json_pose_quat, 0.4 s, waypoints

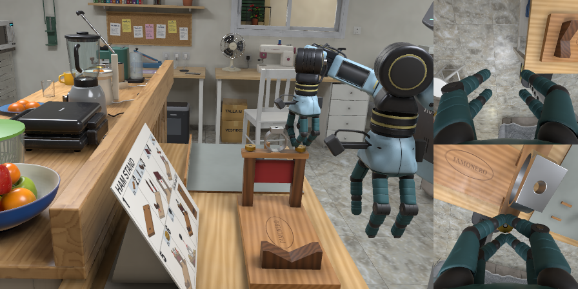R 407 -64 225, 0 0 -100, 39 -92 0, 0, tips 19 -5 130, 19 5 131, -19 5 131, -19 -5 130. L 401 468 281, 0 0 -100, 2 -100 0, 46, tips 19 31 131, 19 -31 131, -19 -31 131, -19 31 131. Base. Camera 646 1018 573, -1 -95 -32, -100 0 3
{"right": {"position": [0.407, -0.064, 0.225], "rotation": [0.001, 0.980, 0.201, 0.000], "gripper": 0.000, "thumb": [0.019, -0.005, 0.130], "index": [0.019, 0.005, 0.131], "middle": [-0.019, 0.005, 0.131], "ring": [-0.019, -0.005, 0.130]}, "left": {"position": [0.401, 0.468, 0.281], "rotation": [0.001, 1.000, 0.010, 0.002], "gripper": 0.046, "thumb": [0.019, 0.031, 0.131], "index": [0.019, -0.031, 0.131], "middle": [-0.019, -0.031, 0.131], "ring": [-0.019, 0.031, 0.131]}, "base": [0.000, 0.000, 0.000]}

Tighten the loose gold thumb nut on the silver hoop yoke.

{"right": {"position": [0.407, -0.063, 0.220], "thumb": [0.019, 0.017, 0.116], "index": [0.019, -0.028, 0.106], "middle": [-0.019, -0.029, 0.106], "ring": [-0.019, 0.028, 0.106]}}
